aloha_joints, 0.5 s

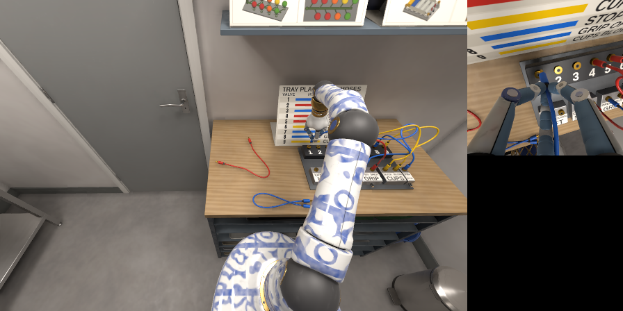R joints 25 54 17 59 -26 65 124, 648 -226 115, 4 -19 -98, -63 -77 13, 4, tips 0 -8 146, 9 9 148, -8 6 147. Torso joints 596. Base. Head 0 50. Camera 17 151 736, 64 0 -77, 0 -100 0
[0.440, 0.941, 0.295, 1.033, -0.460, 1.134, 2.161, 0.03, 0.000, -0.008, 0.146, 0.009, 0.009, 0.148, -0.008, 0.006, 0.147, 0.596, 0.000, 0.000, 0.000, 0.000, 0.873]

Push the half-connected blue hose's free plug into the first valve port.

[0.450, 1.019, 0.319, 0.876, -0.415, 1.280, 2.095, 0.00, 0.000, -0.003, 0.144, 0.001, 0.004, 0.144, -0.007, 0.004, 0.146, 0.596, 0.000, 0.000, 0.000, 0.000, 0.873]
